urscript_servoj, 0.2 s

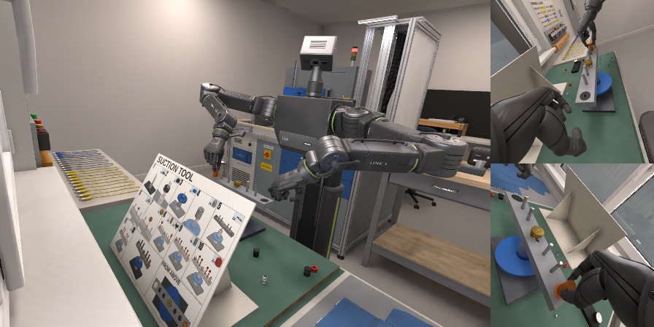R joints 108 54 -119 133 54 -51 65, 441 -124 987, 0 0 -100, 88 47 0, 6, tips 14 26 104, 13 52 105, 5 38 52, -8 36 47, -18 35 43. L joints 67 71 -72 113 107 -57 -17, 440 212 982, -21 -16 -96, -57 82 0, 17, tips 14 -19 90, 14 -60 92, 5 -37 62, -8 -34 55, -18 -33 50. Torso joints 741. Base. Camera 992 625 1273, -66 -70 -27, -74 66 8
servoj([1.8922, 0.9497, -2.0730, 2.3166, 0.9446, -0.8962, 1.1296]) # right
rq_move(236) # right
set_thumb([0.014, 0.026, 0.104]) # right
set_index([0.013, 0.052, 0.105]) # right
set_middle([0.005, 0.038, 0.052]) # right
set_ring([-0.008, 0.036, 0.047]) # right
set_little([-0.018, 0.035, 0.043]) # right
servoj([1.1678, 1.2387, -1.2620, 1.9654, 1.8592, -0.9892, -0.2988]) # left
rq_move(202) # left
set_thumb([0.014, -0.019, 0.090]) # left
set_index([0.014, -0.060, 0.092]) # left
set_middle([0.005, -0.037, 0.062]) # left
set_ring([-0.008, -0.034, 0.055]) # left
set_little([-0.018, -0.033, 0.050]) # left
set_torso([0.741])
set_base([0.000, 0.000, 0.0000])

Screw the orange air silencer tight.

servoj([1.8517, 0.8905, -2.0242, 2.3500, 0.8560, -1.1192, 1.4522]) # right
rq_move(255) # right
set_thumb([0.015, 0.043, 0.098]) # right
set_index([0.016, 0.034, 0.098]) # right
servoj([1.1683, 1.2373, -1.2623, 1.9660, 1.8575, -0.9891, -0.2965]) # left
rq_move(200) # left
set_thumb([0.013, -0.019, 0.091]) # left
set_base([0.000, 0.000, -0.0001])
